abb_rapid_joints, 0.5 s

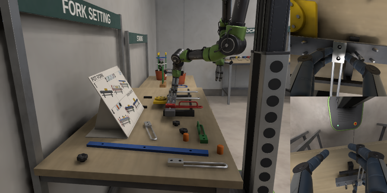R joints -78 -49 128 -12 -112 -11, 119 -200 132, 10 10 -99, 0 100 10, 45, tips 0 -32 146, 12 30 147, -12 31 146. L joints -39 1 84 29 -58 118, 411 -87 77, 14 4 -99, 1 -100 -4, 25, tips 0 21 144, 12 -20 146, -12 -21 146. Torso joints 836. Base. Camera 368 1350 396, 16 -96 -24, -99 -16 -4
T_ROB_R: MoveAbsJ [-77.8,-48.7,127.8,-12.3,-111.8,-11.3], vmax, fine, tool0;
T_ROB_R: g_MoveTo 45.5;
T_ROB_R: Set_thumb [0.0,-32.0,145.5];
T_ROB_R: Set_index [11.5,30.3,146.7];
T_ROB_R: Set_middle [-11.5,30.9,146.4];
T_ROB_L: MoveAbsJ [-39.3,1.5,84.2,28.5,-57.6,117.5], vmax, fine, tool0;
T_ROB_L: g_MoveTo 24.7;
T_ROB_L: Set_thumb [0.0,21.1,144.2];
T_ROB_L: Set_index [11.5,-20.5,145.5];
T_ROB_L: Set_middle [-11.5,-20.8,145.5];
Set_torso [835.9];
Set_base [0.0,0.0,0.0];

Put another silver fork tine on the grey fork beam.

T_ROB_R: MoveAbsJ [-77.6,-48.7,127.8,-12.4,-111.7,-11.5], vmax, fine, tool0;
T_ROB_R: g_MoveTo 45.9;
T_ROB_R: Set_thumb [0.0,-31.9,145.6];
T_ROB_R: Set_index [11.5,30.6,146.8];
T_ROB_R: Set_middle [-11.5,30.4,146.5];
T_ROB_L: MoveAbsJ [-39.2,1.6,84.0,28.3,-57.7,117.8], vmax, fine, tool0;
T_ROB_L: g_MoveTo 42.0;
T_ROB_L: Set_thumb [0.0,31.6,145.3];
T_ROB_L: Set_index [11.5,-28.9,145.8];
T_ROB_L: Set_middle [-11.5,-29.0,145.8];
Set_base [0.0,-0.1,0.0];
